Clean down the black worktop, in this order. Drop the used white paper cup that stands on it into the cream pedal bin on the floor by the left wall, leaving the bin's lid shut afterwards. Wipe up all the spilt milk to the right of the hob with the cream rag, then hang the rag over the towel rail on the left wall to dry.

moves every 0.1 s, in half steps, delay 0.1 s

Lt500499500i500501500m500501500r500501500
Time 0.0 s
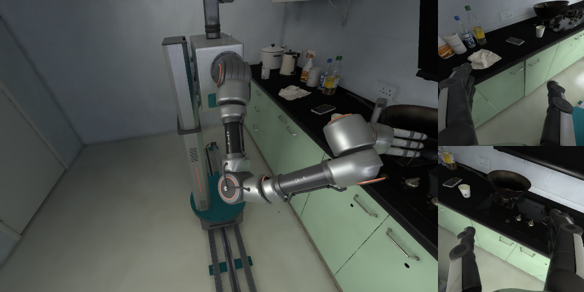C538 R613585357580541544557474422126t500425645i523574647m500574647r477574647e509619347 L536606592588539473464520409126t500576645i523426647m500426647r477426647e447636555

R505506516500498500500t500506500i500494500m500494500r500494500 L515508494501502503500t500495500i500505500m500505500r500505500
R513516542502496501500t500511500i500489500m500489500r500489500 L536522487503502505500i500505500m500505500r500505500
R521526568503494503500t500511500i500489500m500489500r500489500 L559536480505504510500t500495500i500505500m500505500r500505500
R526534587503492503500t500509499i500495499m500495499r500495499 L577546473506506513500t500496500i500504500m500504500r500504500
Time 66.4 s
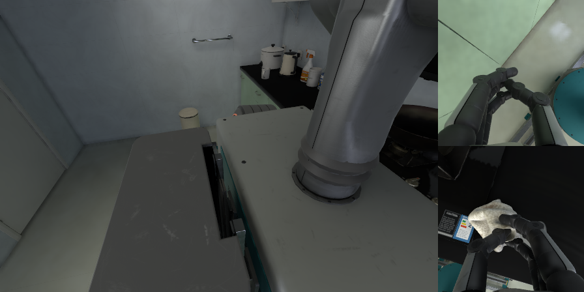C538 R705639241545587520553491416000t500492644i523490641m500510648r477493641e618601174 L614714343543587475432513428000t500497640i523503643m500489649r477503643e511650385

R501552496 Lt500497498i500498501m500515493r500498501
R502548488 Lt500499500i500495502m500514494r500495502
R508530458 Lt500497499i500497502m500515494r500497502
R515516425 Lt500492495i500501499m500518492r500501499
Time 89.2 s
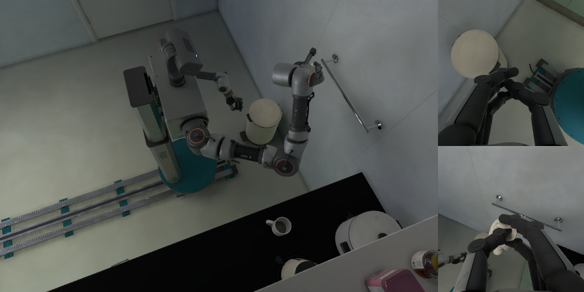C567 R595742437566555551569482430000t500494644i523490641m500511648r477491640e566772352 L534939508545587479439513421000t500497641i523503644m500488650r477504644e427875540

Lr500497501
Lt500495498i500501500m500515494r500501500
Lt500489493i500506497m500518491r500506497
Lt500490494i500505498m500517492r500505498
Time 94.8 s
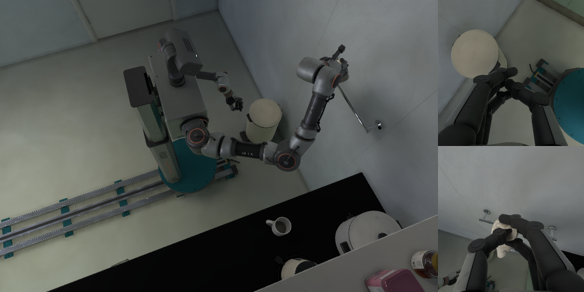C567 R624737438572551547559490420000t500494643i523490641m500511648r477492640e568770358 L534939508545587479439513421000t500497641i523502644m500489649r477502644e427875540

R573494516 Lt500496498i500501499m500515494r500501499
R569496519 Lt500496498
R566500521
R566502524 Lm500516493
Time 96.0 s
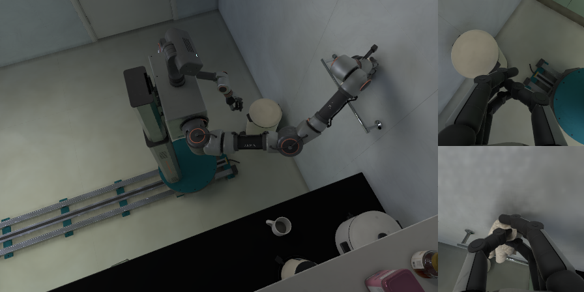C567 R654749447573550547558491419000t500494643i523490641m500511648r477492640e571773373 L534939508545587479439513421000t500497640i523503644m500488650r477503644e427875540

R500574500 Lt500496498i500501499m500515493r500501499
R500578500 Li500502499r500502499
R501580498 Lt500494497m500515493
R500580500 Lt500492496i500503499m500517493r500503499
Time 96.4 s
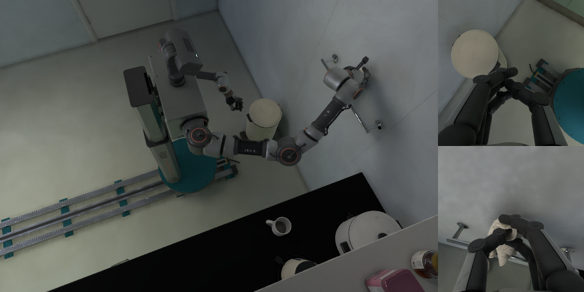C567 R654765447573550547558491419000t500494643i523490641m500511648r477492640e572784367 L534939508545587479439513421000t500497640i523502644m500489649r477502644e427875540

R500574500 Lt500493496
R500562500e497544489 Lt500496498i500500501m500515493r500500501
R500544500 Lt500499500i500497501m500514494r500497501
R499522502 Lt500502501i500496502m500512495r500496502
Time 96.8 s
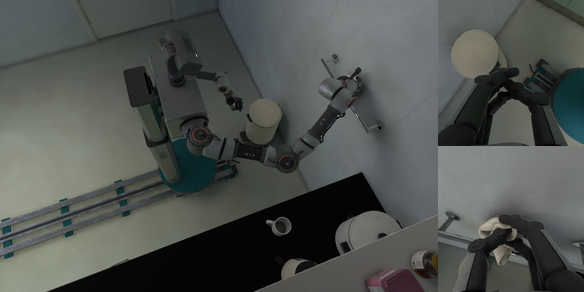C567 R654781447573550547558491419000t500494643i523490641m500511648r477492640e571795362 L534939508545587479439513421000t500497640i523504644m500488650r477504644e427875540

Lt500502501
Lt500497499i500500499m500514494r500500499
Lt500494497i500503498m500515493r500503498
Lt500492496m500516493
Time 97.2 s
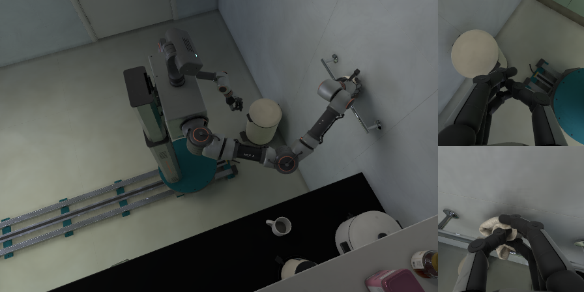C567 R654782447573550547558491419000t500494643i523490641m500511648r477492640e571797362 L533939508545587479439513421000t500498641i523502644m500489649r477502644e427875540

Lt500491495i500503499m500518492r500503499
R500500500 Lt500493497m500517493
Lt500496498i500499500m500515493r500499500
Lt500499500i500497502m500514495r500497502
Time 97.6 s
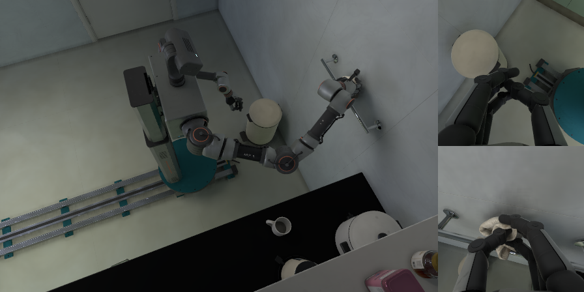C567 R654782447573550547558491419000t500494643i523490641m500511648r477492640e571797362 L534939508545587479439513421000t500496640i523505643m500488650r477505643e427875540

Lt500501501i500496502m500513495r500496502
Lt500498499i500499501m500514494r500499501
Lt500501501i500498501m500512495r500498501
hold
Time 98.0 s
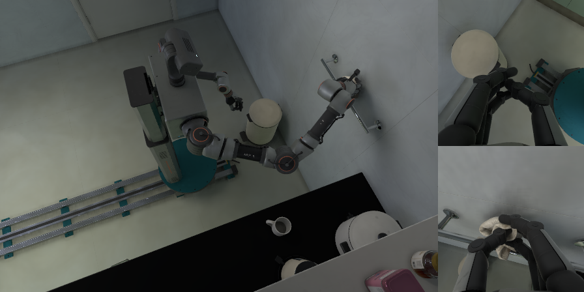C567 R654782447573550547558491419000t500494643i523490641m500511648r477492640e571797362 L534939508545587479439513421000t500498641i523502644m500489650r477502644e427875540

Lt500500501
hold
Lt500501500r500499500
Lt500503502i500498501m500510496r500498501
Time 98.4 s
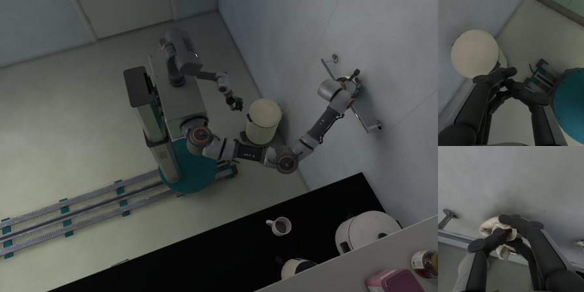C567 R654782447573550547558491419000t500494643i523490641m500511648r477492640e571797362 L534939508545587479439513421000t500498642i523501645m500489650r477501645e427875540

Lt500502500i500499500m500511495r500499500
Lt500496498i500502499m500513494r500502499
Lt500495498m500514494
Lt500488493i500507497m500518492r500507497
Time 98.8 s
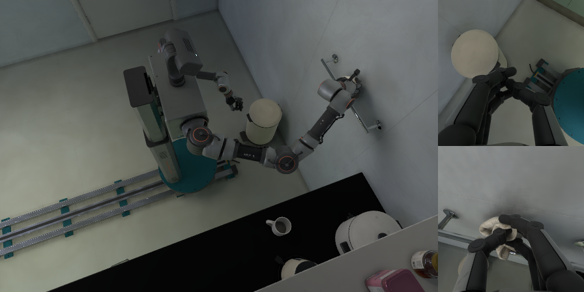C567 R654782447573550547558491419000t500494643i523490641m500511648r477492640e571797362 L534939508545587479439513421000t500499641i523501645m500489649r477500645e427875540

Lt500491495i500504498m500516492r500504498
Lt500497499i500499500m500513494r500499500
Lt500500501m500513495r500497502
Lt500497499i500498501m500515494r500499501
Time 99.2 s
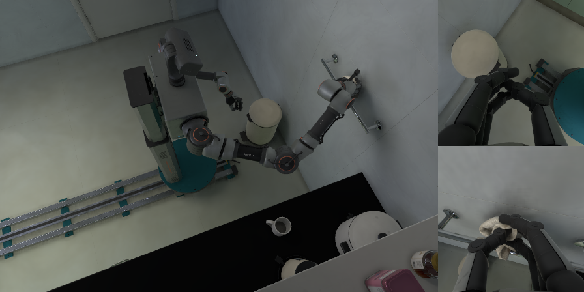C567 R654782447573550547558491419000t500494643i523490641m500511648r477492640e571797362 L534939508545587479439513421000t500497641i523503643m500488650r477503644e427875540

Lt500496498
Lt500499500i500498501m500513495r500499500
Lt500500501m500512495r500498501
Lt500500501
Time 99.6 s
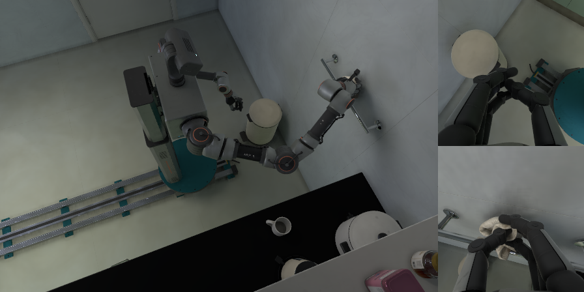C567 R654782447573550547558491419000t500494643i523490641m500511648r477492640e571797362 L534939508545587479439513421000t500498641i523502644m500488650r477502644e427875540

Lt500501500
Lt500503501i500498501m500511496r500498501
Lt500502501
Lt500495498i500502499m500514494r500502499
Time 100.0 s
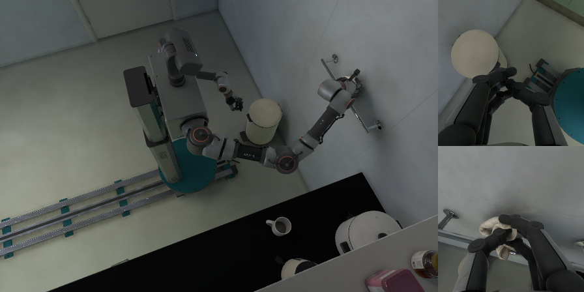C567 R654782447573550547558491419000t500494643i523490641m500511648r477492640e571797362 L534939508545587479439513421000t500500642i523500645m500489650r477500645e427875540

Lt500493496i500504498m500515493r500504498
Lt500495498i500503499m500514494r500503499
Lt500497499i500501500m500513494r500500499
Li500499500r500499500
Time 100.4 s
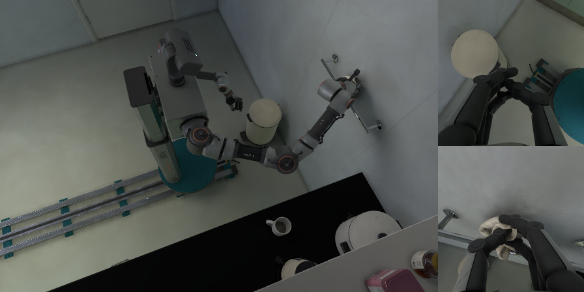C567 R654782447573550547558491419000t500494643i523490641m500511648r477492640e571797362 L534939508545587479439513421000t500498641i523503644m500489650r477503644e427875540

Lt500499500i500498501m500512495r500498501
Lt500497499i500499500m500513494r500499500
hold
hold
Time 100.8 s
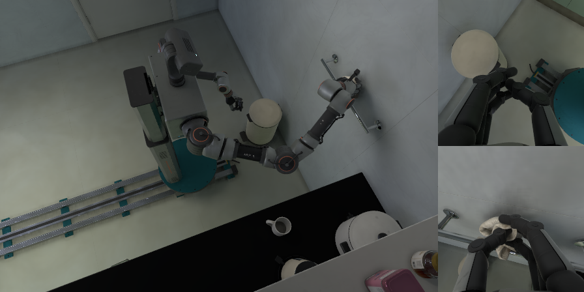C567 R654782447573550547558491419000t500494643i523490641m500511648r477492640e571797362 L534939508545587479439513421000t500498641i523501644m500489650r477502644e427875540

Lt500495497i500502499m500515493r500501499
Lt500494496r500502499
Lt500493496i500502499m500516493
Lt500491495i500503499m500518492r500503499
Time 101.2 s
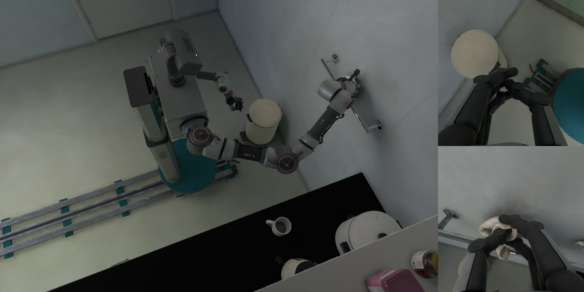C567 R654782447573550547558491419000t500494643i523490641m500511648r477492640e571797362 L534939508545587479439513421000t500497640i523503643m500489650r477503643e427875540

Lt500491495i500503499r500503499
Lt500493496i500501499m500517492r500501499
Lt500497499i500498501m500515494r500498501
hold
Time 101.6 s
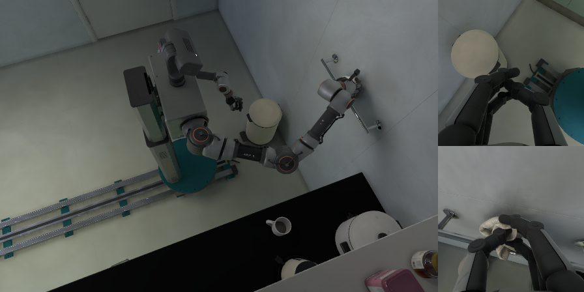C567 R654782447573550547558491419000t500494643i523490641m500511648r477492640e571797362 L534939508545587479439513421000t500497640i523505642m500489650r477505642e427875540

Lt500495498i500499501m500516493r500499501
Lt500497499i500499501m500514494r500499501
Lt500498499i500498501r500499501
Lt500501500i500497501m500512495r500497501
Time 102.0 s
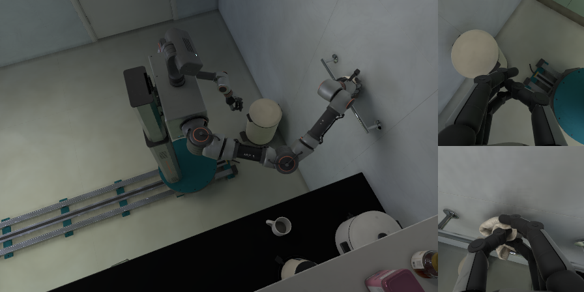C567 R654782447573550547558491419000t500494643i523490641m500511648r477492640e571797362 L534939508545587479439513421000t500497641i523503644m500489650r477503644e427875540

Lt500502501i500497501r500497501
Lt500498499i500499500m500513494r500499500
Lt500490495i500505498m500517492r500505498
Lt500488493i500506497m500518491r500506497
